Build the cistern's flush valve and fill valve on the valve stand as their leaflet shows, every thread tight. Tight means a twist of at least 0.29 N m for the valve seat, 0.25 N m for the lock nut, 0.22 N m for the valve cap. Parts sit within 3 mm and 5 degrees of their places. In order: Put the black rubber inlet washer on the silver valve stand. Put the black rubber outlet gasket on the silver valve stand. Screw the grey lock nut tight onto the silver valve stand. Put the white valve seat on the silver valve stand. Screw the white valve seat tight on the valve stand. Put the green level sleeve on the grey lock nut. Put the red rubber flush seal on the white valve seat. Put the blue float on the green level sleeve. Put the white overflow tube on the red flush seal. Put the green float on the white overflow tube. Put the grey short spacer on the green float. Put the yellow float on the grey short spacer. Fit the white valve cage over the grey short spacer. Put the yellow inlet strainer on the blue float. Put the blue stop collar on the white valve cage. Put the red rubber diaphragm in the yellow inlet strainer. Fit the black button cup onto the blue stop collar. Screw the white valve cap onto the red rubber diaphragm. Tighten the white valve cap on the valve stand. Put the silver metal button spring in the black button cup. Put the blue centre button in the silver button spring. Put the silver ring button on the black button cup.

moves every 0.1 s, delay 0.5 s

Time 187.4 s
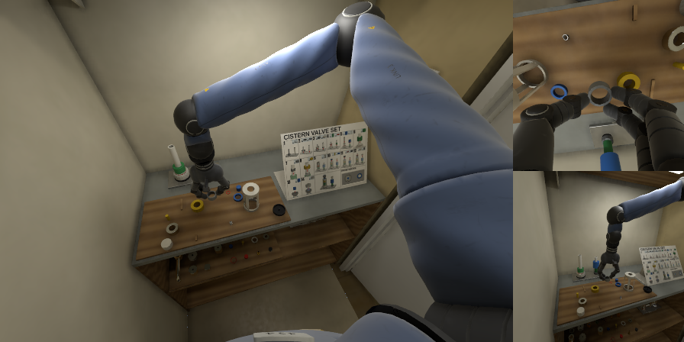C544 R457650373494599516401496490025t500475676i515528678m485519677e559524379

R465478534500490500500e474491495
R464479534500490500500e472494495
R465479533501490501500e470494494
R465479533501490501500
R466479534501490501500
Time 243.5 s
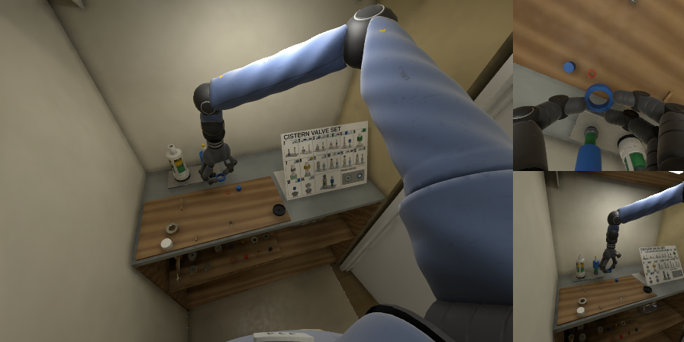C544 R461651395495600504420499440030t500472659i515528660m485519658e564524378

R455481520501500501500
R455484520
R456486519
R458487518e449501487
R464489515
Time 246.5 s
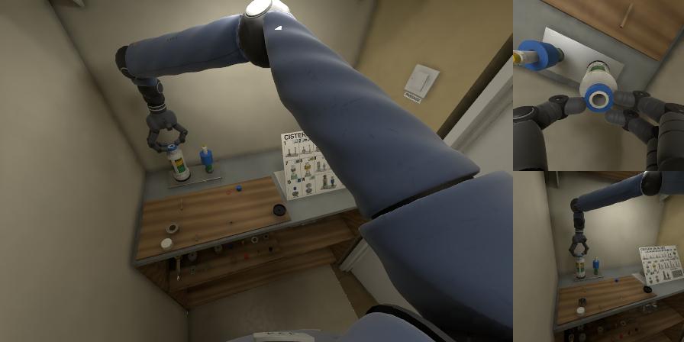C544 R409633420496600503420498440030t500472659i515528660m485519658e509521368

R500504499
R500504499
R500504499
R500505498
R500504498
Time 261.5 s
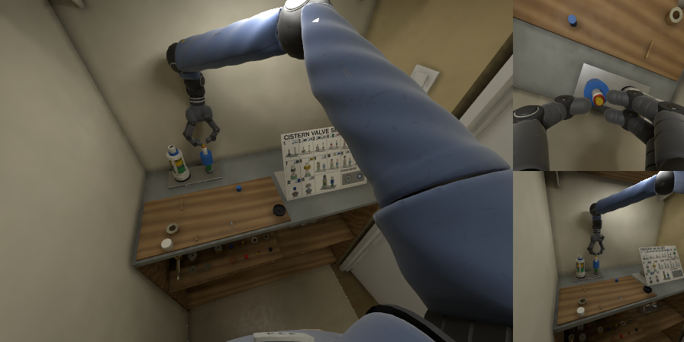C544 R443633428498599483415490448019t500478659i515520660m485519660e529518374

R532505475503500501500
R537510471e546500503
R539512468501500499500e546501501
R540512467501500499500e546503500
R541512467501500499500e546504499
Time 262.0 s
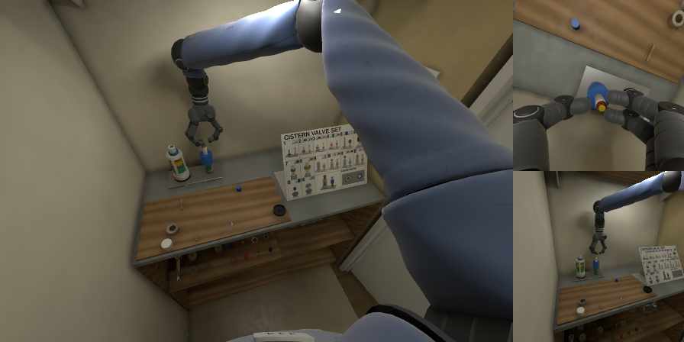C544 R449631424496599488416491447019t500478659i515520660m485519660e539515375

R540513468501500500500e544505498
R540514468501500500500e542507497
R541515468501500499500e541508496
R540515468501500499500e542507494
R539516469502500500500e540509493
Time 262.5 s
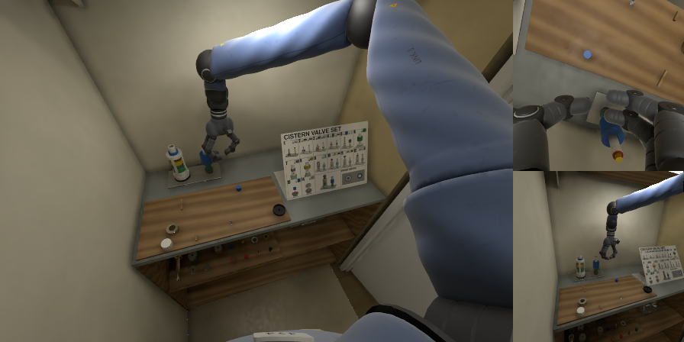C544 R469637409496600493416493447019t500478659i515520660m485519660e565514375

R539518469502499500500e542510492
R539518470502500500500e539513492
R540518470502500500500e540513490
R540518470502500500500e539513489
R539518470502500500500e538515488
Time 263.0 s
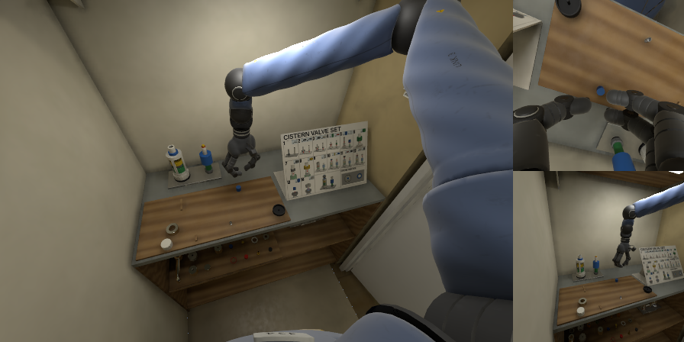C544 R490645392496600496416495447019t500478659i515520660m485519660e588516373

R536518471502500500500e535515488
R530518475502500500500e531514489
R524516480502500500500e524513491
R516512487
R508507493501500500500
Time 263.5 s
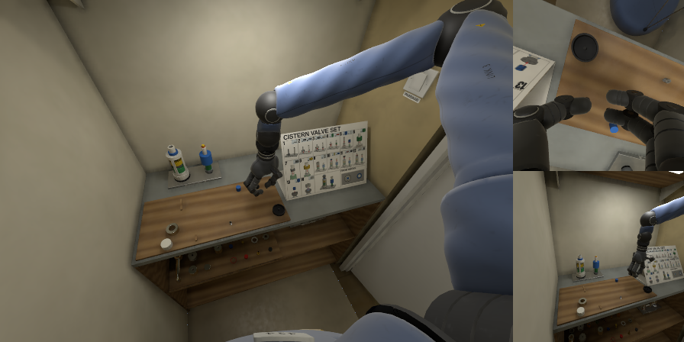C544 R511656377496600501416497446019t500478659i515520660m485519660e609521368

R502503496
hold
hold
R500499499
Ri500500501m500501500
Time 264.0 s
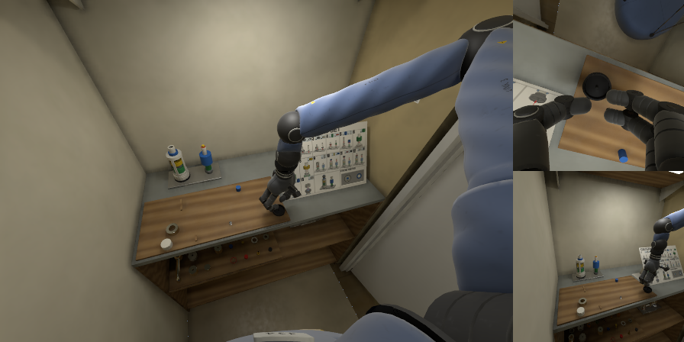C544 R524665367495600504416498446019t500478659i515520660m485519660e623528363

Rt500492508i500508508m500508507
Rt500473518i500529519m500530518
Rt500447519i500547519m500548519
Rt500442509i500554509m500554510
Rt500462501m500537501
Rt500480496i500521497m500521497
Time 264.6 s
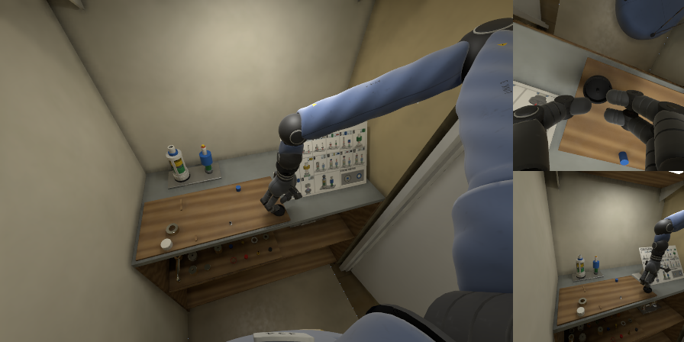C544 R525666366495600505416498446019t500478659i515520660m485519660e624529363

Ri500511497m500511497
Rt500496498
R499499499t500503499i500497499m500497499
R499503500t500512500i500488500m500488500
R499507500t500513500i500488500m500488500
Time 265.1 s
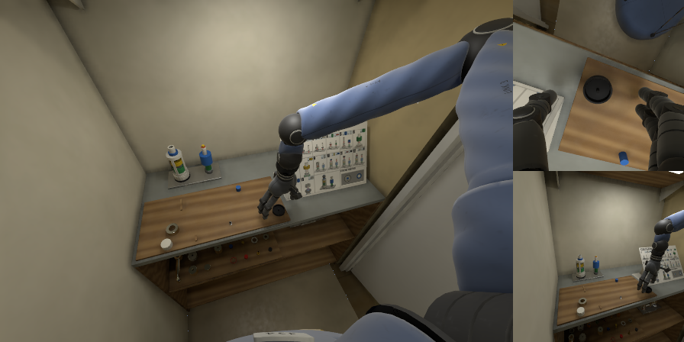C544 R525666366495600505416498446142t500415679i515579680m485580681e624529363

R499508500t500511500i500488500m500489500
R499507500t500507500i500488500m500489500
R499506499t500505500i500488500m500489500
R499506499t500505500i500488500m500489500
R499507499t500507500i500488500m500489500
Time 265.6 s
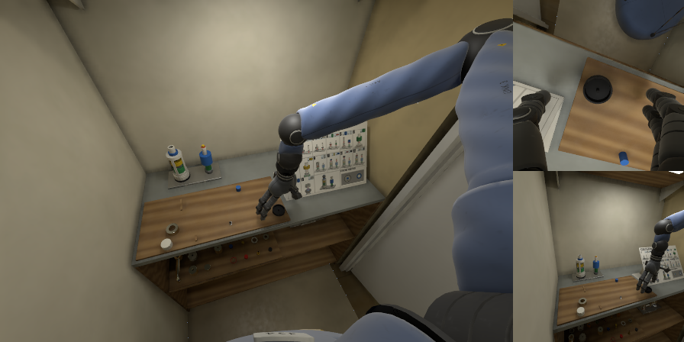C544 R525666367495600505416498446146t500414677i515583678m485583678e624529363

R499507499t500508500i500488500m500489500
R500504499t500509500i500488500m500489500
Rt500509500i500488500m500489500
Rt500509500i500495500m500488500
Rt500509500i500495500m500495500
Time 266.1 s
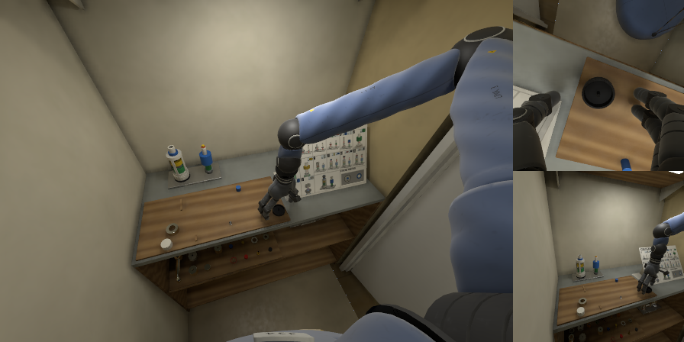C544 R525671367495600505416498446114t500428677i515564678m485565678e623532364

Rt500509500m500495500
Rt500509500i500497500
Rt500500499
Rt500503499i500495499m500495499
Rt500501500i500499500m500499500
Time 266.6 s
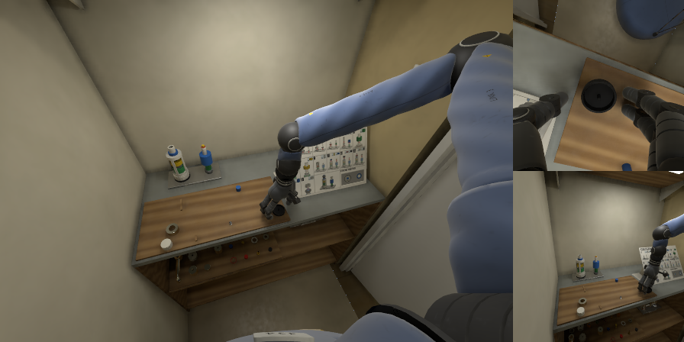C544 R525673367495600505416498446084t500441677i515547678m485548678e623534364

Rt500505500i500498500m500498500
Rt500507500i500493500m500493500
Rt500512500i500488500m500488500
Rt500512500i500488500m500488500
Rt500512500i500495500m500495500
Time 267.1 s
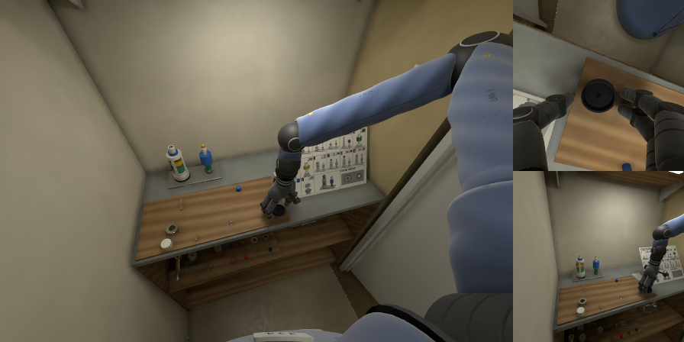C544 R525673367495600505416498446071t500449676i515543678m485543678e623534364

Rt500501500i500499500
Rt500504498i500495498m500498499
Rt500507497i500490497m500494498
Rt500511497i500488497m500492498
hold
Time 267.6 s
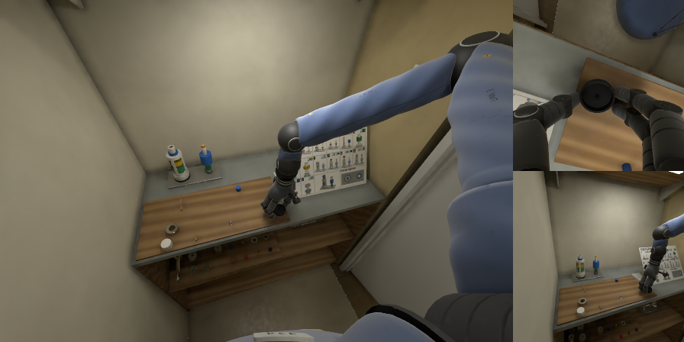C544 R525673367495600505416498446048t500461677i515533678m485532678e623534364

Rt500511498i500488498
hold
R496494500
R492486502i500488497e493490501
R483481506
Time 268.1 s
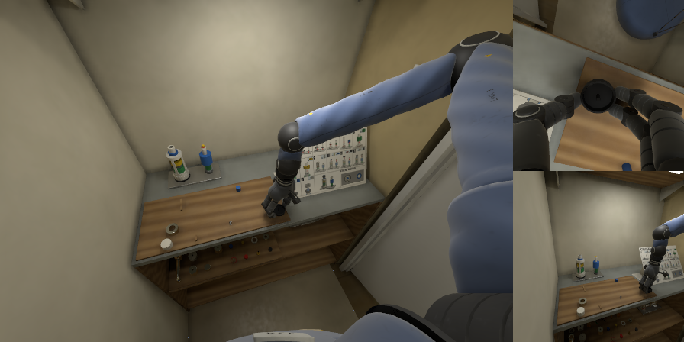C544 R525673367495600505416498446044t500464676i515533678m485527677e623534364

R472479510500499499500
R462479515
R455479518500499500500e462488513
R452479519500499500500e461486512
R452477519500498500500e460488511
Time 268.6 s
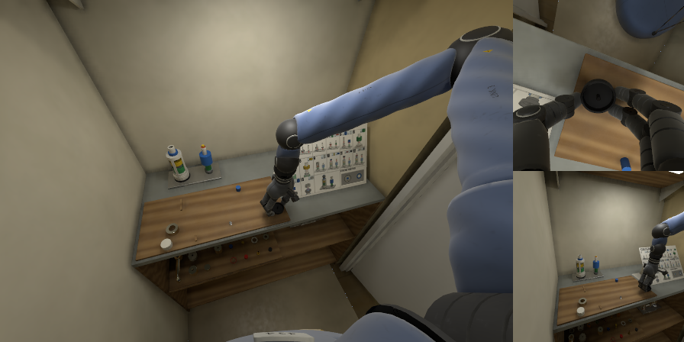C544 R523670368495600505416498446043t500464676i515533678m485527677e621532364

R453477518e461490510
R454478519e462490508
R454480520501499501500e462490506
R453480520
R453479520500499500500
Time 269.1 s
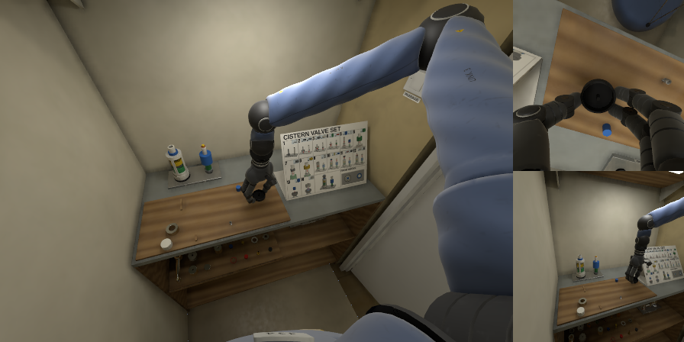C544 R502659377496600504417499445043t500464676i515533678m485527677e603524371

R453479519500499500500
R452478520
R453479520501499500500e458491500
R454478520501498500500
R454478519
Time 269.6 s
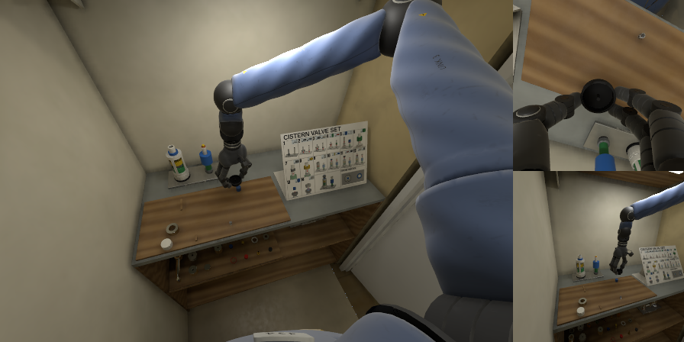C544 R477648388495600504418499443043t500464676i515533678m485527677e582517375

R453478518501499501500
R453479518e454495495
R453479519501499500500
R453479520
R454480520501499500500
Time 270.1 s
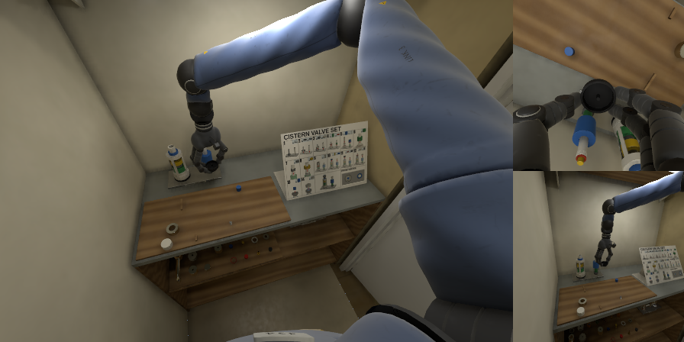C544 R453637400496600504420499441043t500464676i515533678m485527677e559513375

R455480520501499500500
R458483518501499501500
R464488514501499501500
R474493509e467504490
R484496506
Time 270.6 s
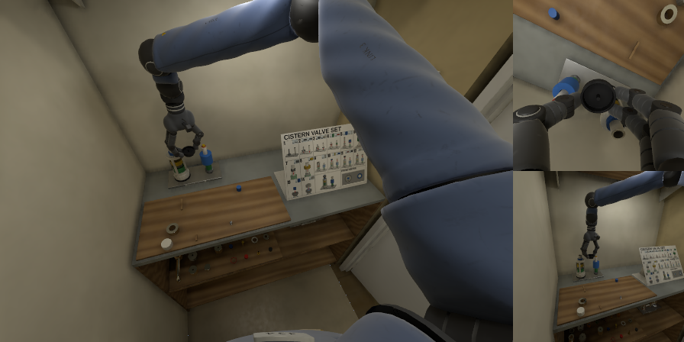C544 R428626411495600504420499439043t500464676i515533678m485527677e534510372

R492498503
R498499500501500500500
hold
hold
hold
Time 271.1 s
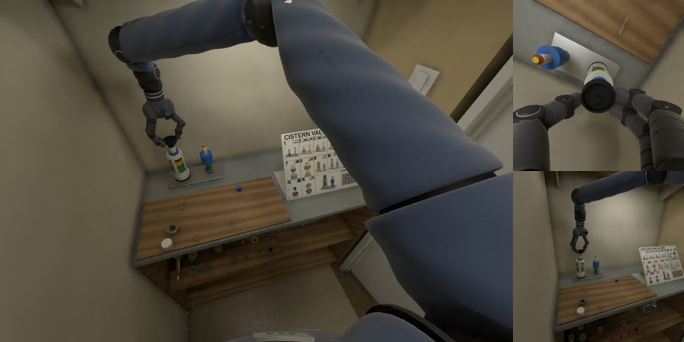C544 R410620419495600503422498438043t500464676i515533678m485527677e512511366

R500500499499500499500
R500502500497500498500
R499503500496500498500
R499504499
R500504498499500499500
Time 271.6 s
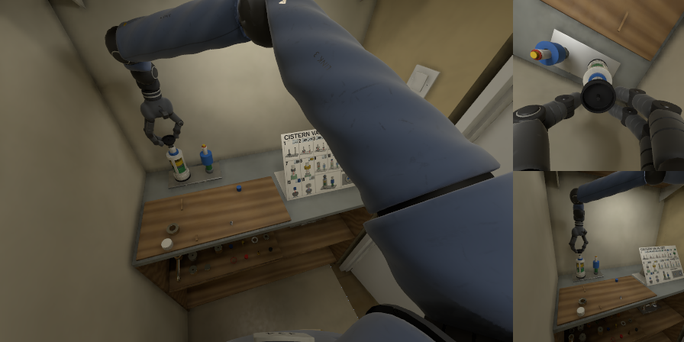C544 R409620420495600504422499438043t500464676i515533678m485527677e509511365

R501504498
R500503499
R500503499
R500503499
R500504498
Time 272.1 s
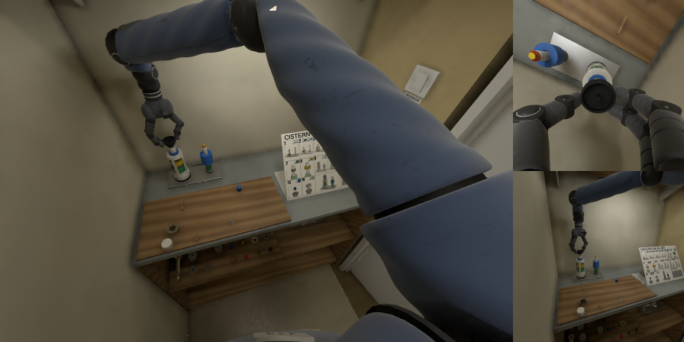C544 R409622420497600500422498438043t500464676i515533678m485527677e506513364

R500504498
R500504499
R500502499
hold
R499499498
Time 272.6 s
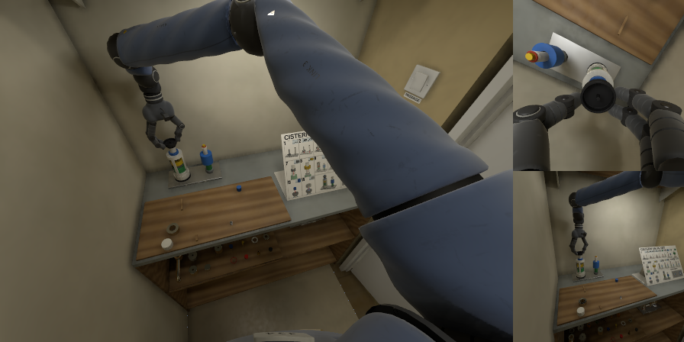C544 R409624420498600499421498438043t500464676i515533678m485527677e505514365

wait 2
R500500499
R500501499
R500502498
R499502498
R499502498
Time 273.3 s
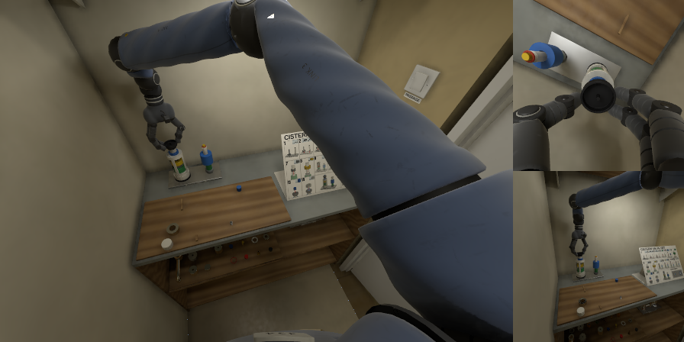C544 R409626420498600500421498438043t500464676i515533678m485527677e505516365

R499502499
R500503499
hold
R500499498
hold
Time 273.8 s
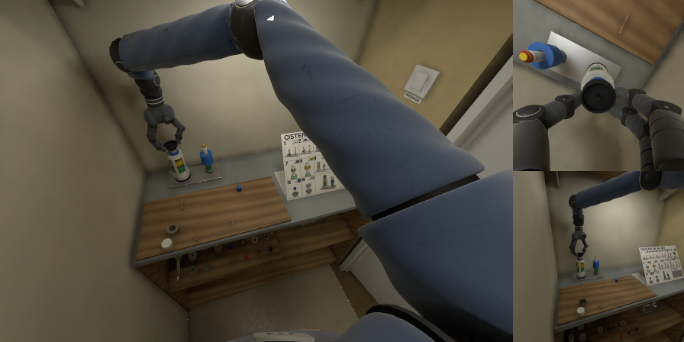C544 R409627420497600500421498438043t500464676i515533678m485527677e505516365

R499499499
hold
hold
hold
R500499498t500506499i500493499m500498500
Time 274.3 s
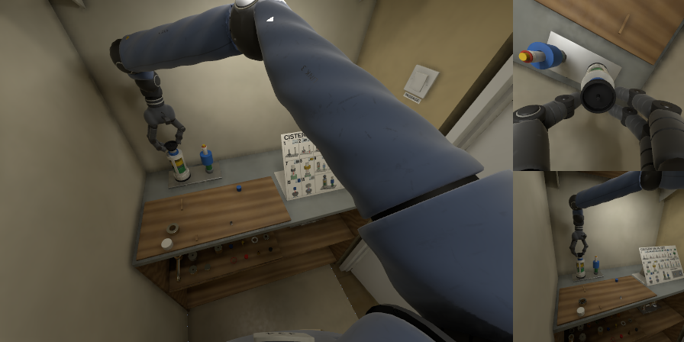C544 R409628420498600500421498438043t500464676i515533678m485526677e505517366

Rt500501500i500499500m500499500
Rt500499500i500501500m500501500
Rt500497500i500503500m500503500
Rt500497500i500504500m500504500
Rt500493500i500507500m500511500
Rt500495500m500511501
Rt500498500m500509501
hold
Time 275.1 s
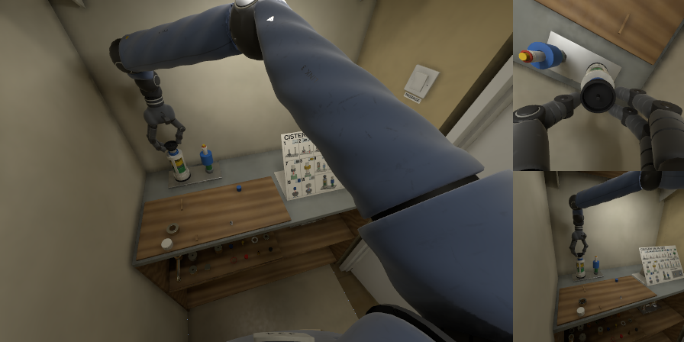C544 R409628420498600500422498438046t500462677i515534678m485527677e505517365

Rm500503500
R500494498
R500484497
R501476493
R502475487501501500500
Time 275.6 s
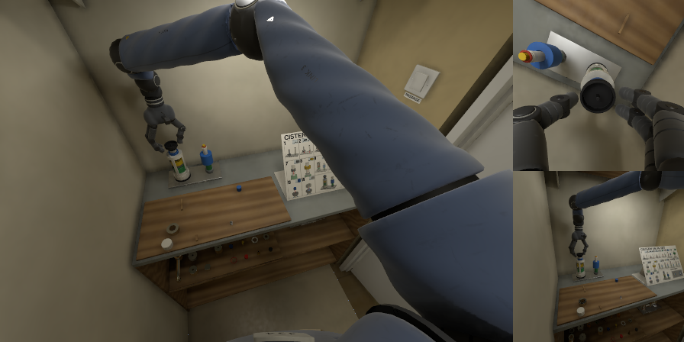C544 R409628420498600500421498438062t500456676i515541678m485540678e505517365

R503482478501502500500
R505495467500502500500
R506507458500502500500
R508515452500503500500e521504509
R508520448500503501500e519507509
R508521448500503501500e516510509
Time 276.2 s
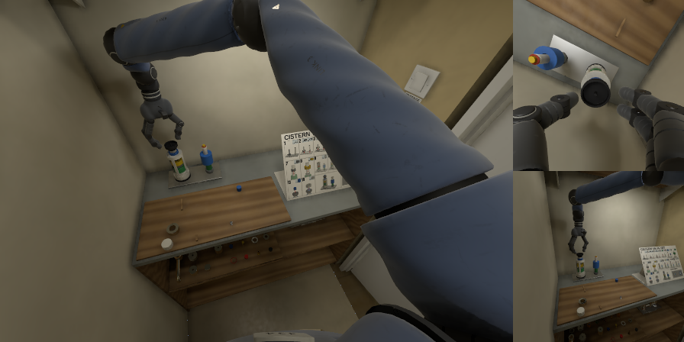C544 R409620417497600500421498438062t500457676i515541678m485542678e508511365

R508522448500503500500e512513508
R507521449499503500500e508514507
R506523449499503500500e505516506
R505524450500502500500e500517505
R504525450500502500500e496517504
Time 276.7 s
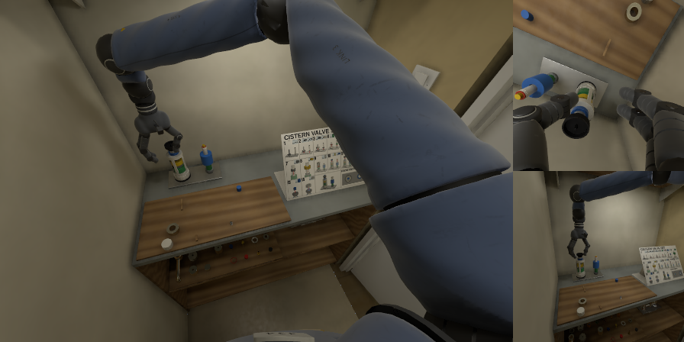C544 R413624396497600502418498442062t500457676i515542678m485542678e519510368

R504524450500503500500
R504525450500503500500
R503525450500503500500
R502526452501503500500e485519500
R502527455501502500500e483519499
